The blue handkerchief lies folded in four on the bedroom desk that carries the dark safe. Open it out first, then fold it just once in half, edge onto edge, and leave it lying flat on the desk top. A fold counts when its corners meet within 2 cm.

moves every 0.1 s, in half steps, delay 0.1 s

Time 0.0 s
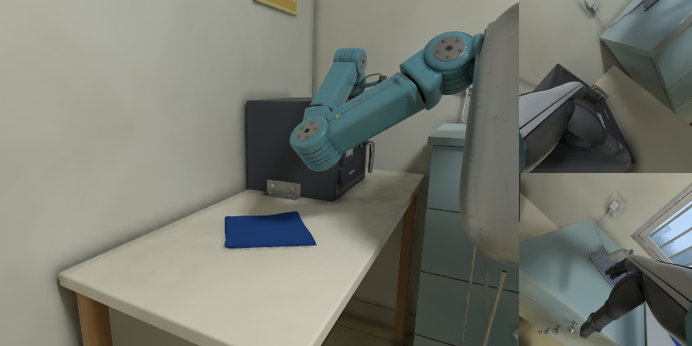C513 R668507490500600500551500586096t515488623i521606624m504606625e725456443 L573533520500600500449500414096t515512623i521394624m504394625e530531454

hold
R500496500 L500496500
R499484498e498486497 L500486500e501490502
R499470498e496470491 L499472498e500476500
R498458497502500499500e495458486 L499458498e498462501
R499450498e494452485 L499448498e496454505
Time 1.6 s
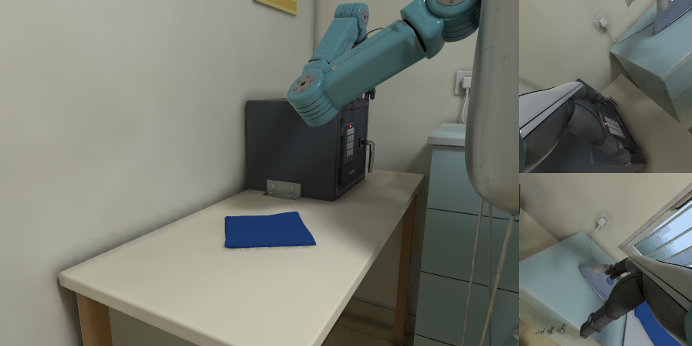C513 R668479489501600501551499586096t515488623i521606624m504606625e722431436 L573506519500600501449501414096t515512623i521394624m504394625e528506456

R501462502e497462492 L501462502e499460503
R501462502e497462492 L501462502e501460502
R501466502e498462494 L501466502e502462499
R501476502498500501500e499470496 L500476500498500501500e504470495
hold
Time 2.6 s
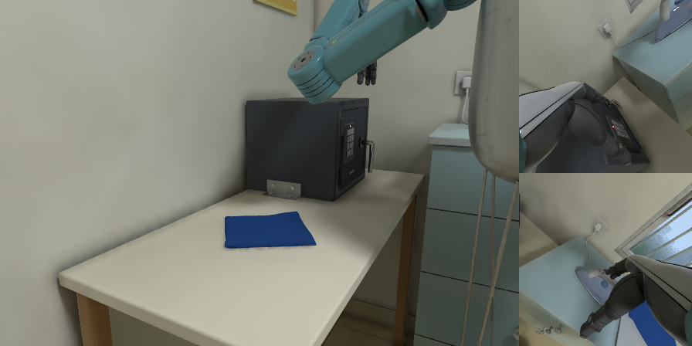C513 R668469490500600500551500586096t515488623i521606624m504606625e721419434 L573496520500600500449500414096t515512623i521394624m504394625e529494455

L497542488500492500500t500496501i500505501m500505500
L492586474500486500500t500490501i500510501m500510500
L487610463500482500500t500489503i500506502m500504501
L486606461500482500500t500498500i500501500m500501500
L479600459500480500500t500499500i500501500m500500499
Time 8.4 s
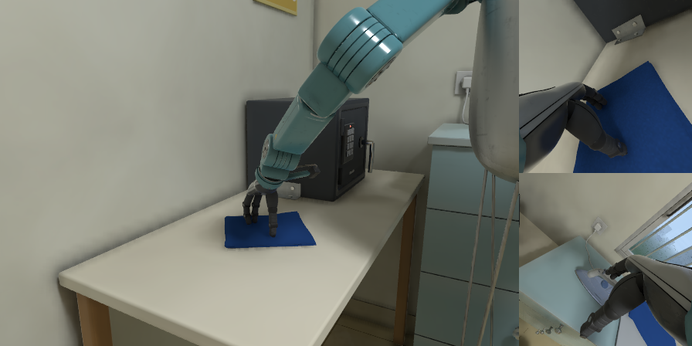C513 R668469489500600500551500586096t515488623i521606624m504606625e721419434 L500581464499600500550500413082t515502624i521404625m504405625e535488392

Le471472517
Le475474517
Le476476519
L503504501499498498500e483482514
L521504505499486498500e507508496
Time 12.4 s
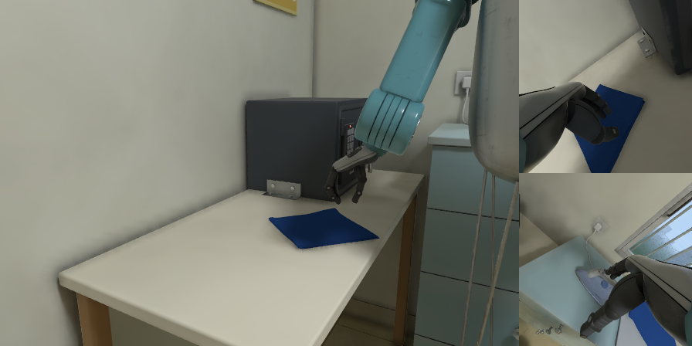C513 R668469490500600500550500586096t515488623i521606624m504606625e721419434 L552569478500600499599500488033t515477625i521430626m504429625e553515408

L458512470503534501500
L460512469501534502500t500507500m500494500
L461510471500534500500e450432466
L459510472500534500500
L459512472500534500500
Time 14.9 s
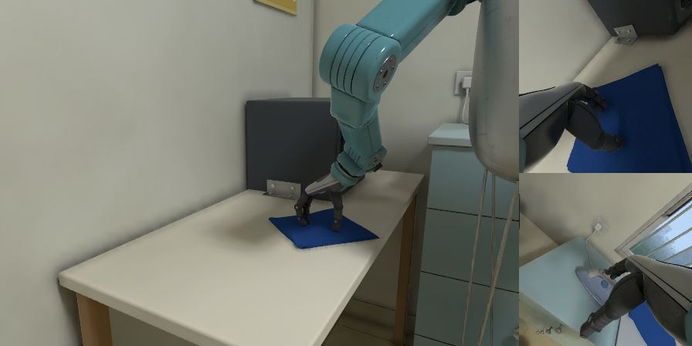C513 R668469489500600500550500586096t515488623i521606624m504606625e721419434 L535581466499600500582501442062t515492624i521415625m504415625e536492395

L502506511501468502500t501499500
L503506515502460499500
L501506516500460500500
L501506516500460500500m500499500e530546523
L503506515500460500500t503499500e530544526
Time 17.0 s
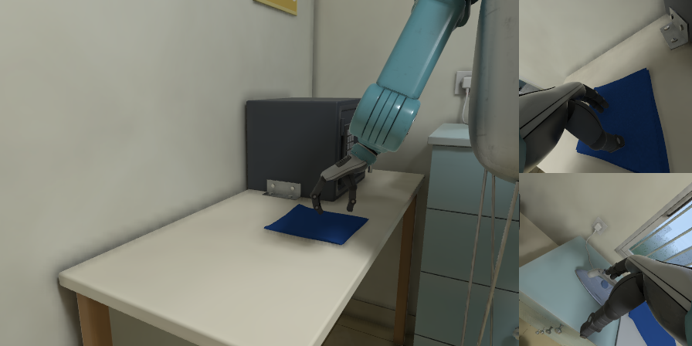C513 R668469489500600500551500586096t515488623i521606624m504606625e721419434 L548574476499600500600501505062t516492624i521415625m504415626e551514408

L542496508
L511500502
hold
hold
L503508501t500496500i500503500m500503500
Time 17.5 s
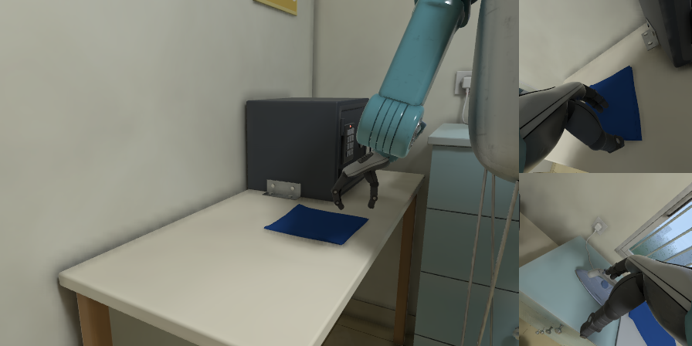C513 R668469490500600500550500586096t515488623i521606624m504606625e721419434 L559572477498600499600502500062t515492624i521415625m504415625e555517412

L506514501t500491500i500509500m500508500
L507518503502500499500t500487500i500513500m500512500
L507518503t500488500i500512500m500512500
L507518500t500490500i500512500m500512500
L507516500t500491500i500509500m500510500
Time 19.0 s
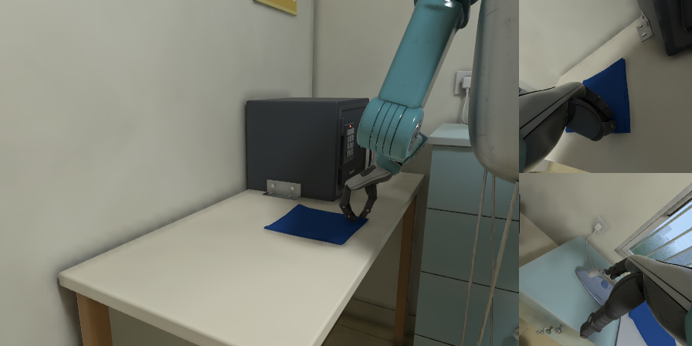C513 R668469490500600500550500586096t515488623i521606624m504606625e721419434 L561581478499600500600501500012t516465623i521440625m504437625e556518414

hold
hold
L500502500501502502500t500502500i500498500m500498500
L500504500501502504500
L500504500m500499500
L501504502
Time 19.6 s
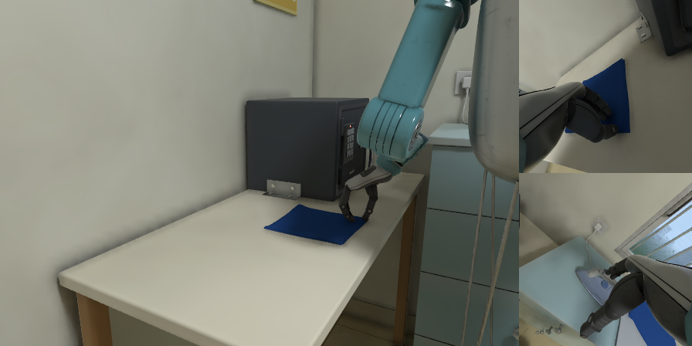C513 R668469490500600500551500586096t515488623i521606624m504606625e721419434 L561581478497600500600503499021t515471624i521435625m504435626e556518414

hold
L500504500
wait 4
Lt500495500i500504500m500505500
hold
Li500504500m500506500
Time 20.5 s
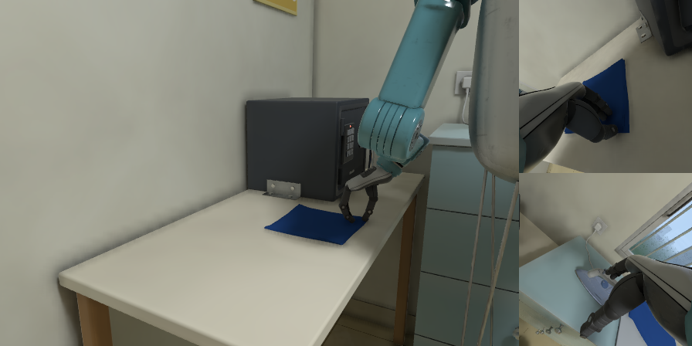C513 R668469489500600500550500586096t515488623i521606624m504606625e721419434 L561581478497600500600503499017t515469624i521436625m504437626e556518414

Lt500496500i500504500m500506500
Lt500496500i500504500m500506500
Lt500496500i500504500m500506500
Lt500496500i500505500m500506500
Lt500496500i500505500m500506500
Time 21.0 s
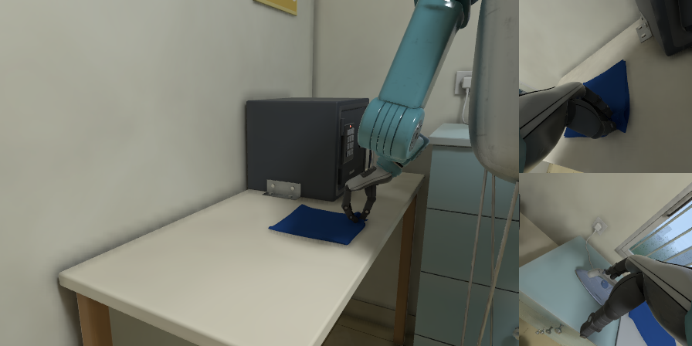C513 R668469490500600500550500586096t515488623i521606624m504606625e721419434 L561581478497600500600503499004t515464624i521443625m504445626e556518414

Lt500495500i500505500m500506500
Lt501495500i500505500m500506500
Lt501493499i500506499m500501499
Lt501497499i500507499
L502504499t501493498i500504499m500504499
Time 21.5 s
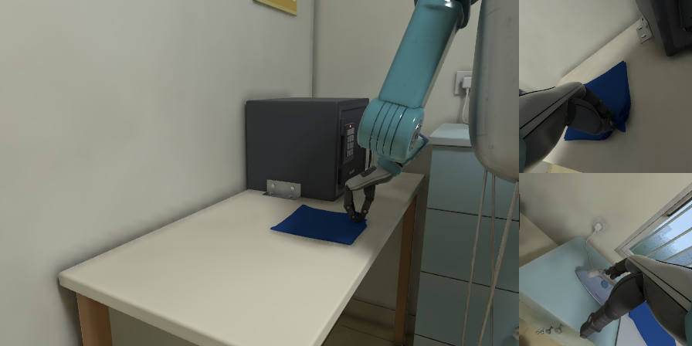C513 R668469489500600500550500586096t515488623i521606624m504606625e721419434 L561581478497600500600503499000t514462626i521448626m504449626e556518414

Lt501489496i499506497m500506498
Lt502484495i499507497m500507497
Li499507497m501507497
hold
Lt502483495
hold
Li499507497
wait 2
L499492498
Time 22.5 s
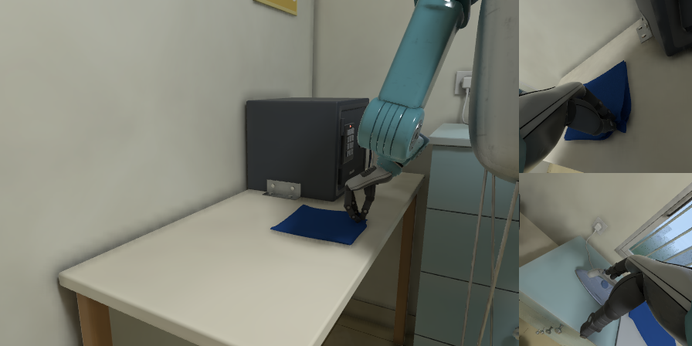C513 R668469489500600500550500586096t515488623i521606624m504606625e721419434 L561581478497600500600503499000t514464626i521451625m504450627e556518414

L495482496
L492474496
L494474495
L498482497
hold
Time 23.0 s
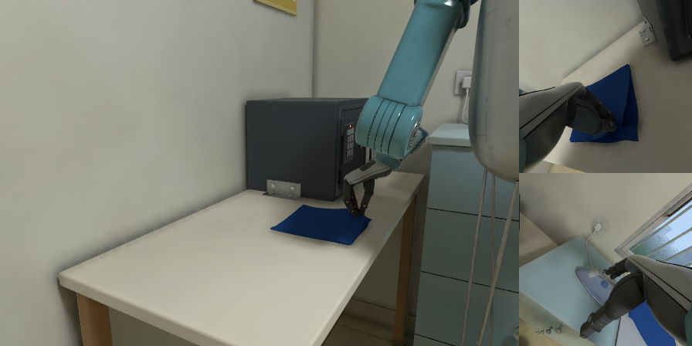C513 R668469490500600500550500586096t515488623i521606624m504606625e721419434 L560576477497600500600503499000t514464626i521452625m505451627e555517412

hold
hold
L479474490499504506500
L459446479501510512500
L449432472502512513500e447454468
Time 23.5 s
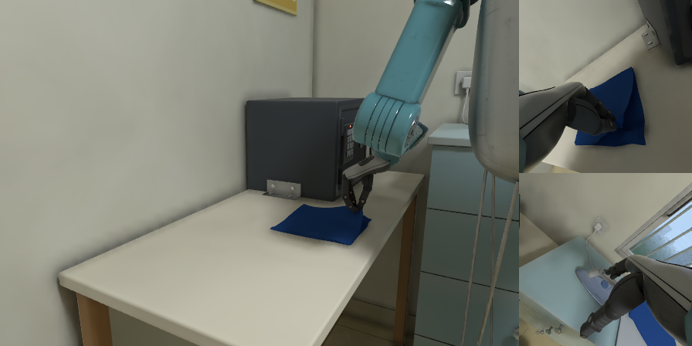C513 R668469490500600500550500586096t515488623i521606624m504606625e721419434 L557572476494600500600506497000t514464626i521452625m505451627e553516411

L450434469500512514500e447450468
L450442462500512514500e459448458
L450450454500508514500e483452439
L449462443498492516500e504464439
L451472434498476516500e514474449
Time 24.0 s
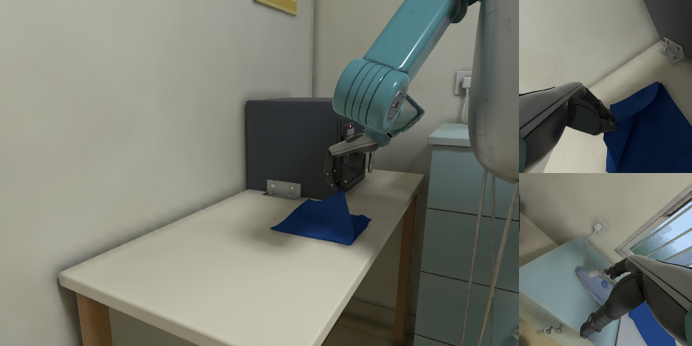C513 R668469490500600500551500586096t515488623i521606624m504606625e721419434 L544557466482598502598518488000t514464626i521452625m505451627e543503400

L454486429498470516500e516476455
L457494425498470516500e518476456
L458500424498470516500e521478457
L462504422498470516500e524482460
L466510424497470517500e526488468
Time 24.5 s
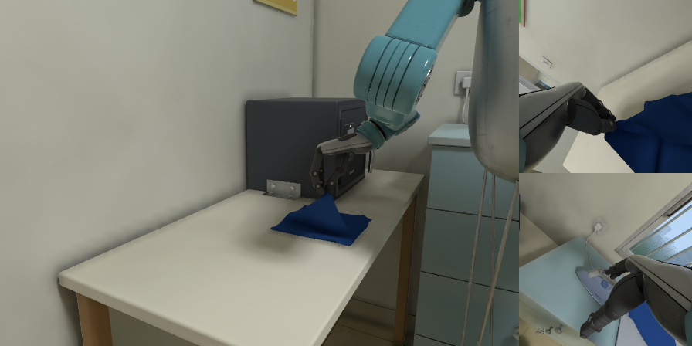C513 R668469489500600500550500586096t515488623i521606624m504606625e721419434 L532554447470595495594531513000t514464626i521452625m505451626e547496388

L471514425495470518500e529496475
L476520429493470519500e529506485
L482524430490470521500e529516493
L486530432489470520500e530522499
L488532433489470520500e522520504
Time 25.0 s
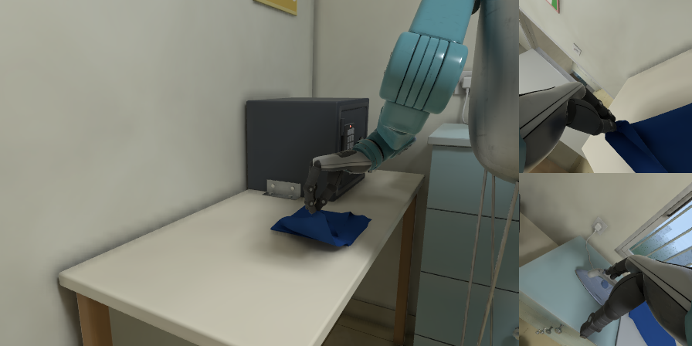C513 R668469490500600500550500586096t515488623i521606624m504606625e721419434 L524558427458588480581547535000t514464626i521453625m505451626e554496382

L488534433490470521500
L489534435489472520500t502482495
L491538441488476518500
L493540451490480517500
L495542465492488513500t502482494e507524522
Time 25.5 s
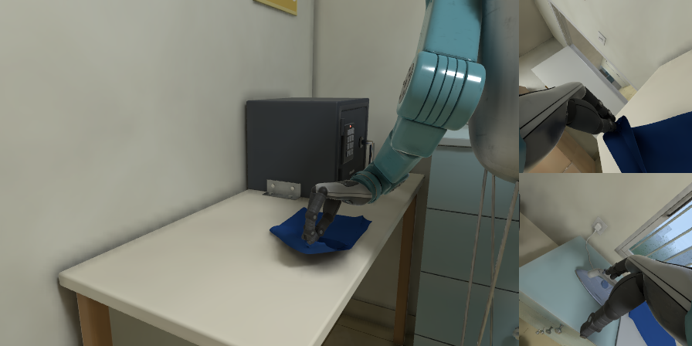C513 R668469490500600500550500586096t515488623i521606624m504606625e721419434 L521567410450577461561563547000t514464626i521453625m505451627e561502383

L498544475494496509500e490518524
L497546481493500507500e486516526
L498542482495500506500e498520526
L499526488e503512515
hold
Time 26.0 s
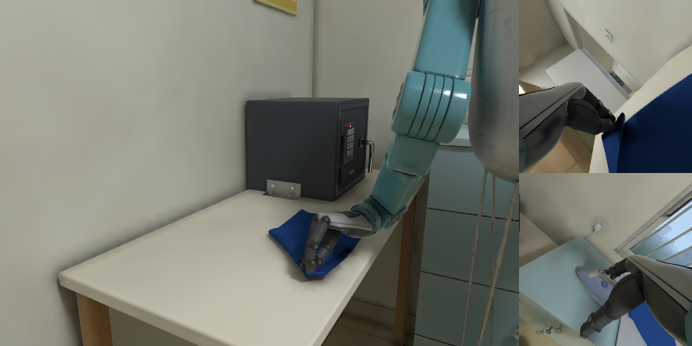C513 R668469490500600500550500586096t515488623i521606624m504606625e721419434 L520578404446571455554571545000t514464626i521453625m505451627e561508390

L500502500500500500500
hold
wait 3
Lt502484495i499503498m500504497
Lt502494498i500492502m499496499
Lt501505498i500485501m500487499
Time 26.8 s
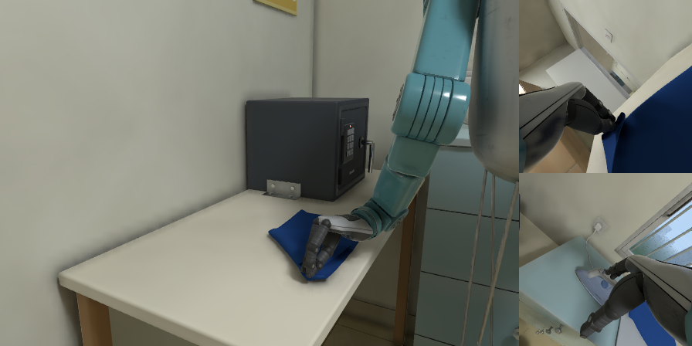C513 R668469490500600500551500586096t515488623i521606624m504606625e721419434 L520579404446571455554571545000t514463626i521452625m504450626e561509390

Lt501510499i500482501m500484499
Lt501512499i500485499m500487500
Lt500507500i500492499
Lm500498500
hold
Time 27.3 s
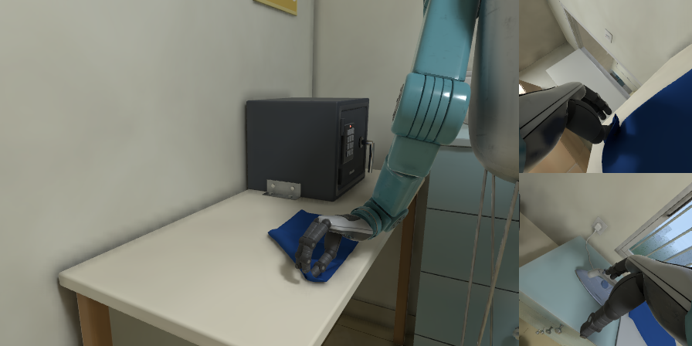C513 R668469490500600500550500586096t515488623i521606624m504606625e721419434 L520578404446571455554571545023t515472624i521433625m504434625e561509390

L500500500
hold
Lt500502500
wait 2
L492476488507500493500t500502501e483468471
L486450483513502484500e468436446
L491434511518508476500t500500501e464428447
L499434552519512475500t500499500e465440466
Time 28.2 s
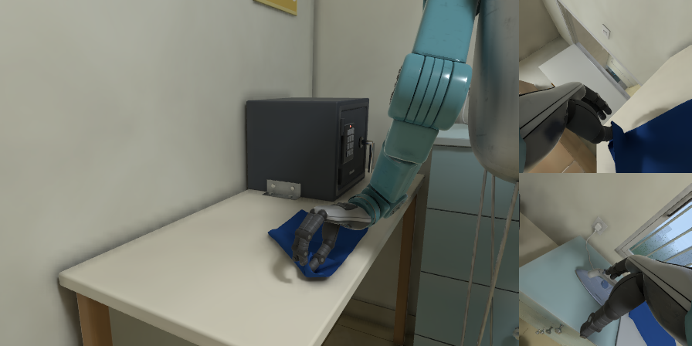C513 R668469490500600500551500586096t515488623i521606624m504606625e721419434 L519572402451577460560564549026t515474625i521433625m504434625e558502385

L505438579520516472500
L511446587518518473500
L523462591515522475500
L534476593511526478500e471502522
L541490596509528477500e469512533
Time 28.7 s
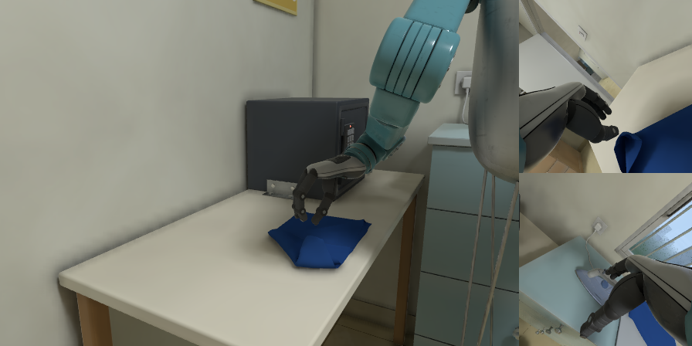C513 R668469489500600500551500586096t515488623i521606624m504606625e721419434 L523559424466592480580539545024t515473625i521433625m504434625e550492381

L545498595507530478500e474520540
L548502596507532478500e479526543
L548502596507532478500e481528547
L548504596507530478500e480528550
L550506594508530480500e484530554
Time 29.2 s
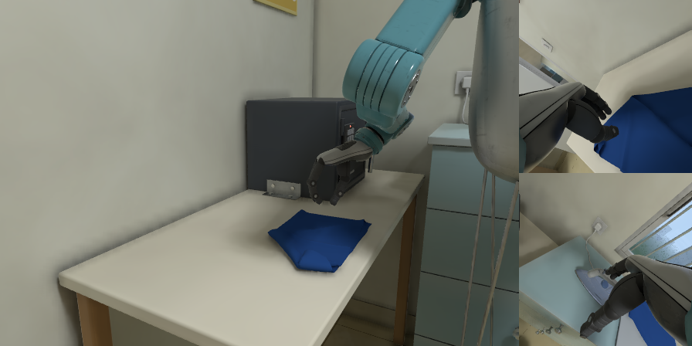C513 R668469490500600500550500586096t515488623i521606624m504606625e721419434 L536559449481598493595520523024t515473625i521433625m504434625e544497391

L553516589508528480500e494534555
L559528580505524482500e504540555
L566542569503520483500e517544556
L565548557501516487500e523544552
L544532536502510492500
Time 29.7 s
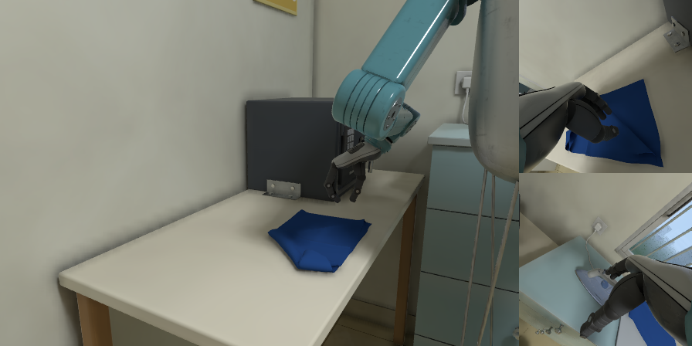C513 R668469490500600500551500586096t515488623i521606624m504606625e721419434 L552566470496600500600504502024t515473625i521433625m504434625e544507406

hold
hold
L499500498
hold
L503510493t500498499i500499500
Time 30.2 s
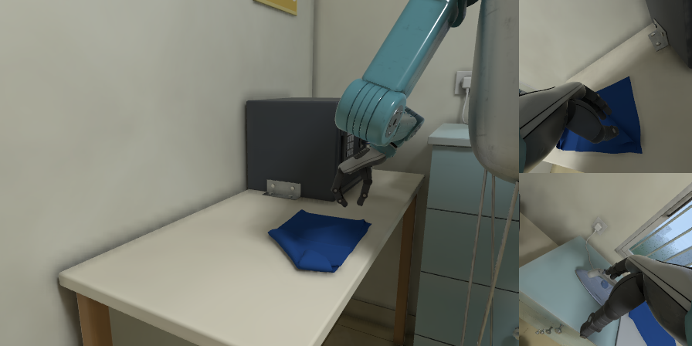C513 R668469490500600500551500586096t515488623i521606624m504606625e721419434 L555569473498600500600502499024t515473625i521433625m504434625e546511410

L508526483498498501500t501494499i500502500m500501500
L512538475t500498500i500501500m500502500
L513540477t500499500i501500500m500501500
L511538480t500496499i500503500m500502500
L505534489t499500500i500499500m500501500
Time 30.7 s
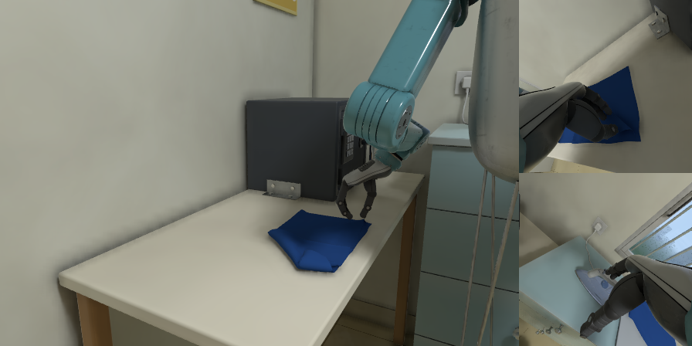C513 R668469490500600500551500586096t515488623i521606624m504606625e721419434 L558577468498600499600502500020t515470624i521434625m504435625e549512407

L502524496t500497499i500502499
L500512500t500503500i500501500
Lt500503501i500501501e496500505
Lt500503501i500500501
hold
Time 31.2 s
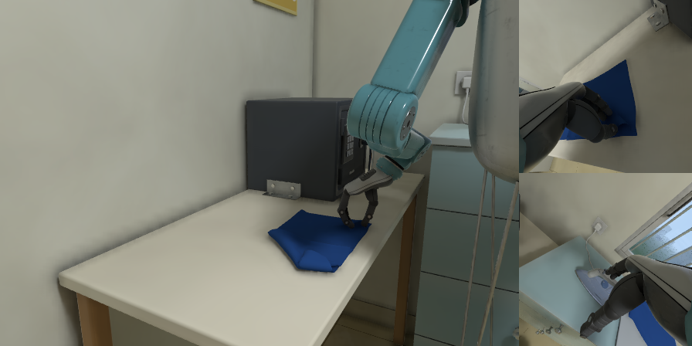C513 R668469490500600500550500586096t515488623i521606624m504606625e721419434 L558581468498600500600502500019t515470624i521436625m504436625e550512407

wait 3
L500502500
L500504500
hold
L500504500
hold
L500502500
hold
hold
Lt500495500i500505500m500505500
hold
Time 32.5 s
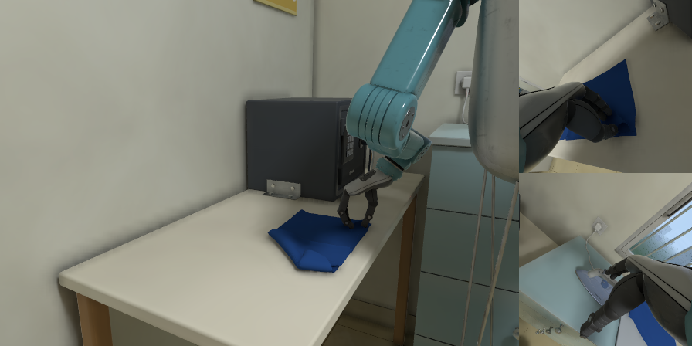C513 R668469490500600500550500586096t515488623i521606624m504606625e721419434 L558581468498600500600502500019t515470624i521436626m504436625e550512407

Lt500495500i500506500m500505500
Lt500495500i500506500m500505500
Li500506500m500505500
Lt500495500i500507500m500505500
Lt500495500i500507499m500505500
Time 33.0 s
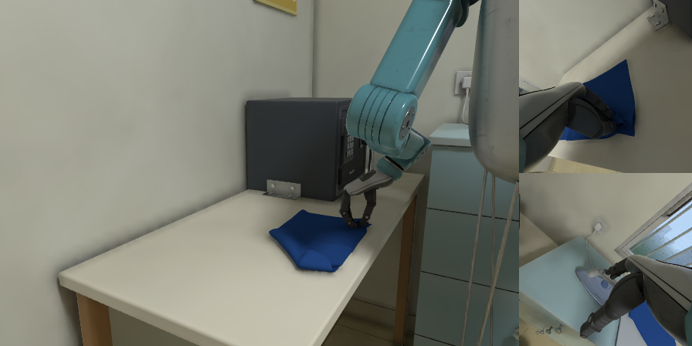C513 R668469490500600500550500586096t515488623i521606624m504606625e721419434 L558581468498600500600502500005t515464625i521443626m504444625e550512407

Lt501494500i500508498m500505500
Lt501494500i500507498m500505500
Lt501493500m500505500
Lt501495498i499503499m500501499
Lt501490497i499507498m500503499
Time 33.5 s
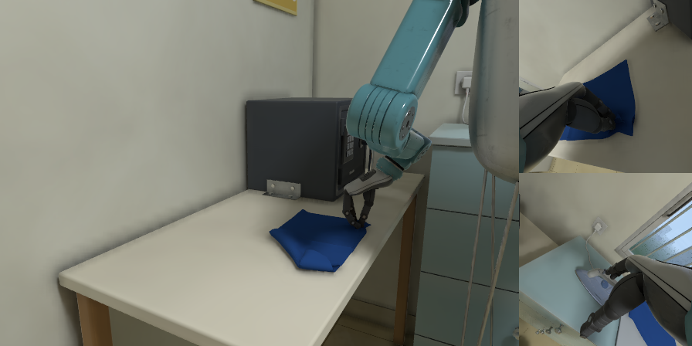C513 R668469489500600500550500586096t515488623i521606624m504606625e721419434 L558581468498600500600502500000t514460626i522449626m504451626e550512407

L499502498t502484495i498510496m500506498
Lt502483495i499510496
hold
L500502500
hold
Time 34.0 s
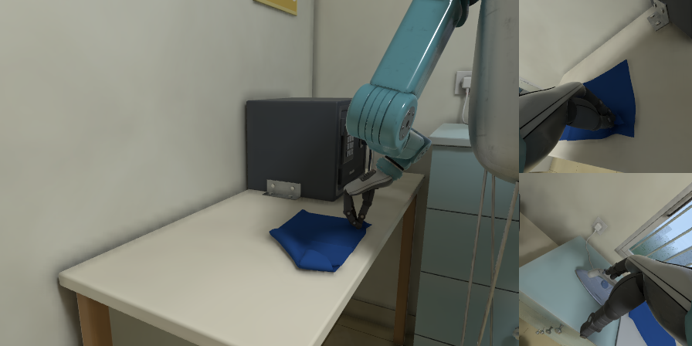C513 R668469490500600500550500586096t515488623i521606624m504606625e721419434 L558581467498600500600502500000t514455625i522452625m503453626e550512407

hold
hold
L496488498
L491474497
L488466496
L489468495t503488496
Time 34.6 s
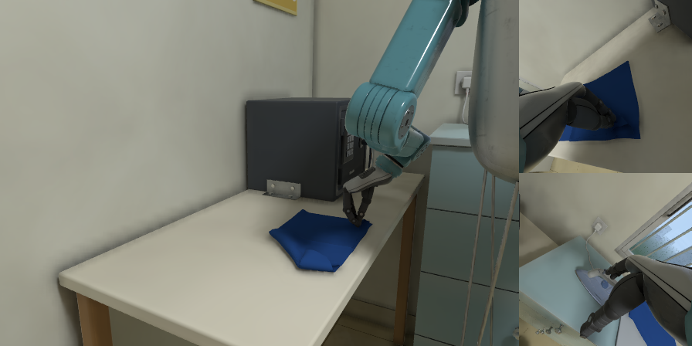C513 R668469490500600500550500586096t515488623i521606624m504606625e721419434 L557579467498600500600502500000t513455625i522452625m503452626e549511406

L493480497
hold
Lt502501500i499498501m501497499
hold
hold
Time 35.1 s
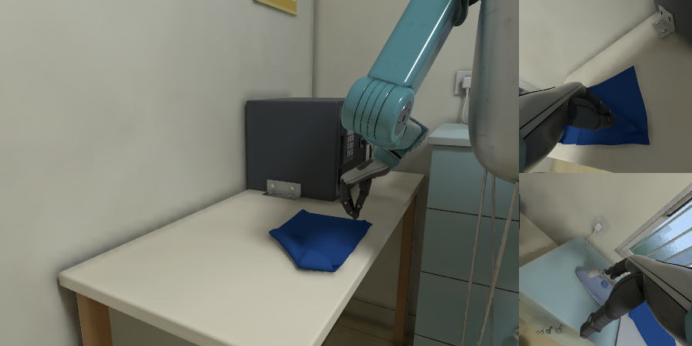C513 R668469490500600500550500586096t515488623i521606624m504606625e721419434 L556574467498600500600502500000t513456625i522451625m503452626e547510405

hold
hold
Lt502499499
hold
Lm500501500
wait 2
Lt501498499
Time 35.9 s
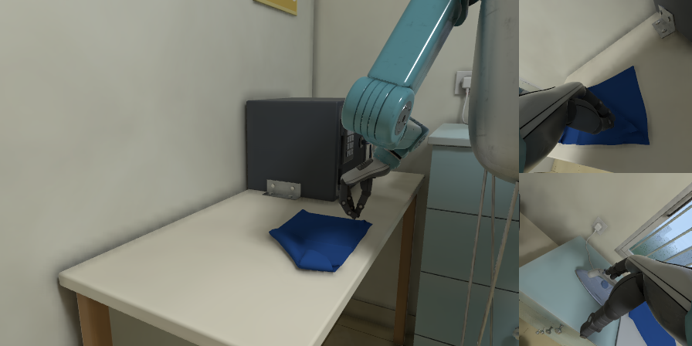C513 R668469490500600500550500586096t515488623i521606624m504606625e721419434 L556574467498600500600502500000t513458624i521451625m504450625e547510405

Lt501499499
Li501499500
Lt501498499
hold
Lm500501499
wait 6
Li501497501
Lt501498499
L503502501t501499499i501496501m500499500
L504504502t500506500i502489502m500494500
L507508503501500502500t500513501i501483502m500489501
L508508504t500515500i501481501m500486500
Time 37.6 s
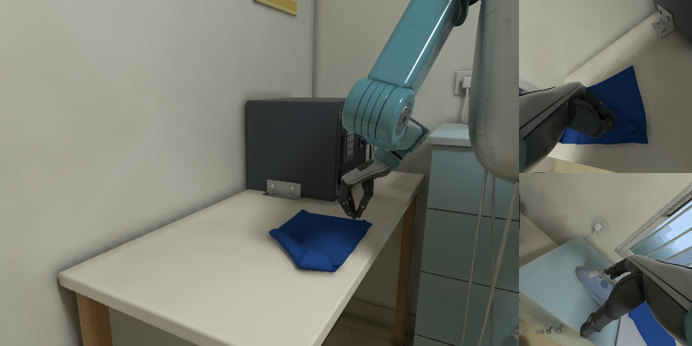C513 R668469490500600500550500586096t515488623i521606624m504606625e721419434 L556575467498600500600502500000t513461623i523448626m504447625e548510405

L508508504t501511500
L506510505t501505500i499495499
L505508504t501501500
L504504502
Lt501499500i499501499
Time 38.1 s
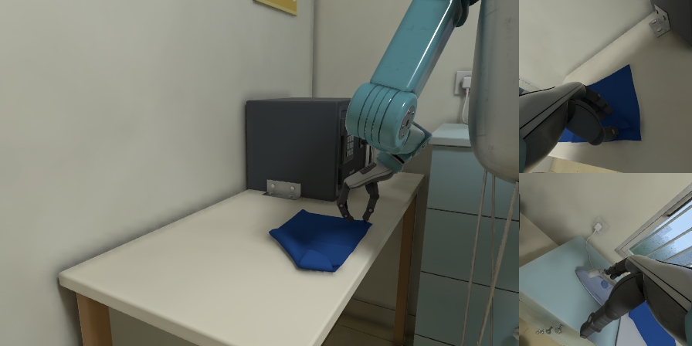C513 R668469490500600500550500586096t515488623i521606624m504606625e721419434 L558577468497600500600503500024t514474624i523433626m504435625e549512407

hold
hold
L497502499500488500500
L496502498500476500500t501499500i499501500e517514508
L497502499500470500500
L496502501500470500500
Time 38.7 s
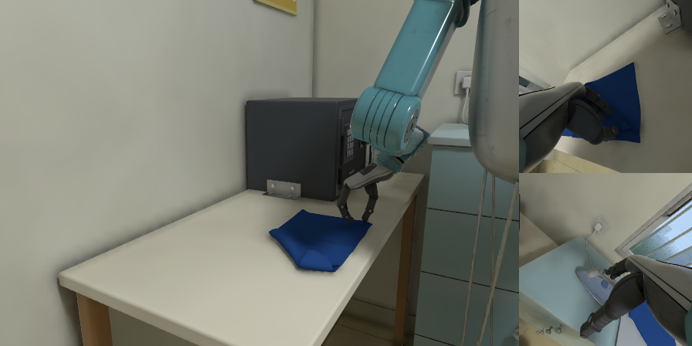C513 R668469490500600500550500586096t515488623i521606624m504606625e721419434 L558577468497600500599503510023t515472624i521434625m504435625e551513407

L496506501500470500500
L494508499500474500500
L497512499500484500500
L498516501
L500512500
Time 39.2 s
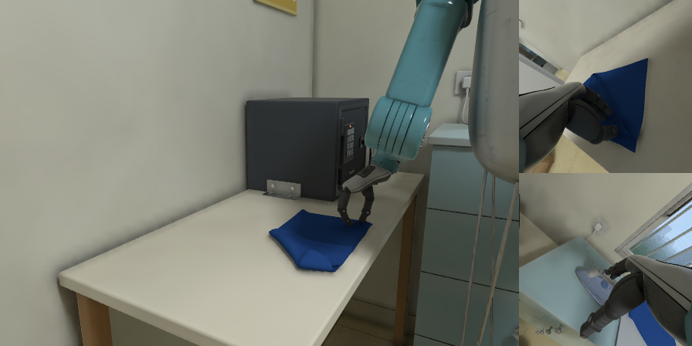C513 R668469490500600500550500586096t515488623i521606624m504606625e721419434 L557579468498600499595502531022t515472624i521435625m504435625e557517409

hold
L500500500t500499500i500501500
Lt501495499i500504499m500501500
Lt501491498i500506498m501503499
Li500506498
L500502500i500504499m500503499
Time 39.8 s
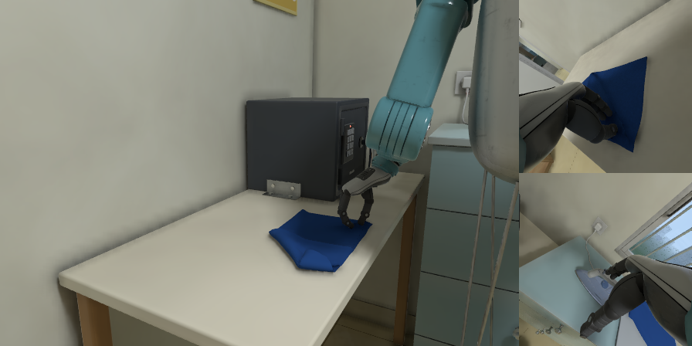C513 R668469490500600500550500586096t515488623i521606624m504606625e721419434 L557581468498600499595503531015t516468623i521439624m504436625e558518409

L500504500
L500504500t499508502i500493502m500497501
L500500500
Lt499507502
hold
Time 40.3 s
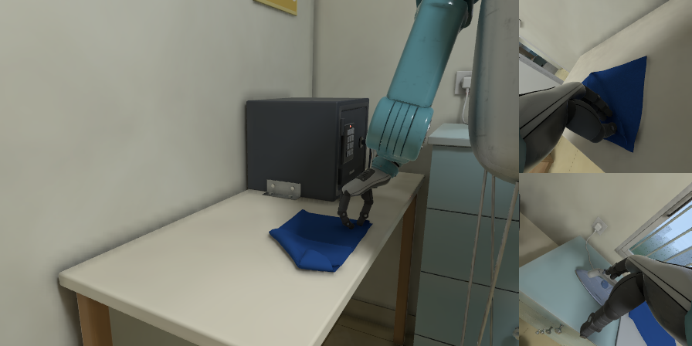C513 R668469490500600500550500586096t515488623i521606624m504606625e721419434 L557581468497600499595503531017t515469623i521437625m504436625e558518409

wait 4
L500502500
L500504500
L500506500
hold
hold
hold
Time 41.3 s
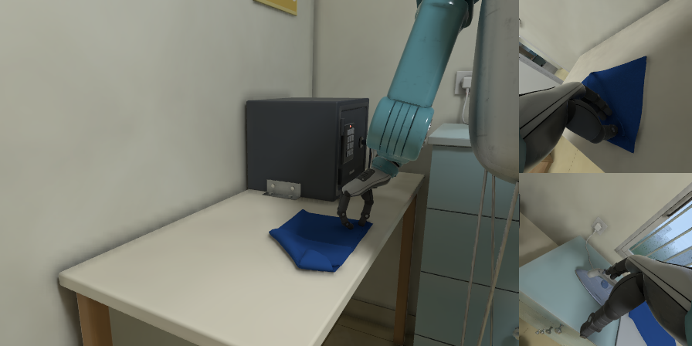C513 R668469490500600500550500586096t515488623i521606624m504606625e721419434 L557581468498600500595502531021t515471624i521435625m504435625e558518409

hold
Lt501501501
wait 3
Lt501497500i500503500m500502500
L500504500t500495500i500504500m500504500
Lt500495500i500505500
Lt500495500i500505500m500504500
Lt500495500i500505500m500504500
Lt500495500i500505500m500504500
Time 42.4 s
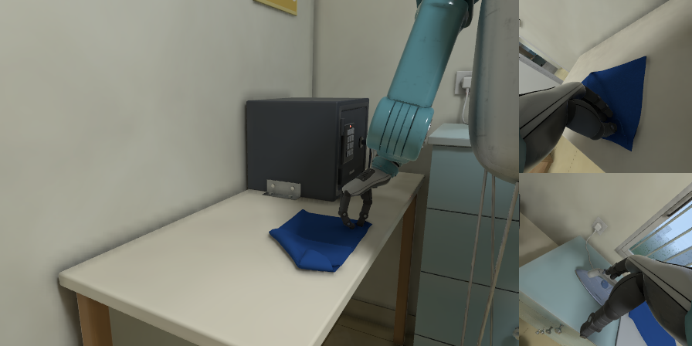C513 R668469490500600500550500586096t515488623i521606624m504606625e721419434 L557581468498600500595502531012t515466625i521440625m504439625e558518409

Lt500495500i500505500m500504500
Lt500495500i500505500m500504500
Lt501495500i500506500m500504501
Lt501494499i500506499m500504500
Lt501494499i500507498m500505500
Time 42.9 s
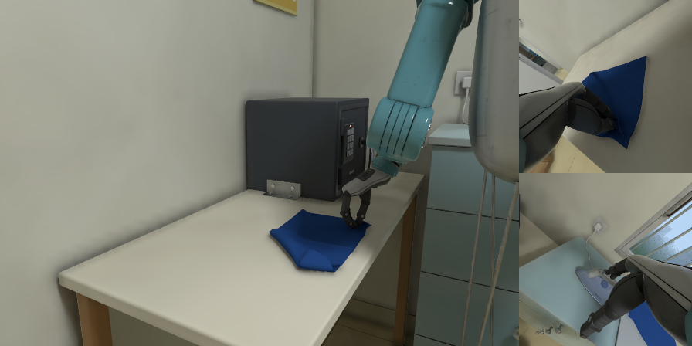C513 R668469490500600500550500586096t515488623i521606624m504606625e721419434 L557581468498600500595502531000t515460625i521446626m504445625e558518409

Lm500506500
Lt500495500
Lt501497499i500502499m500501499
Lt501493497i499505498m500502498
Lt502487496i499510497m500505498
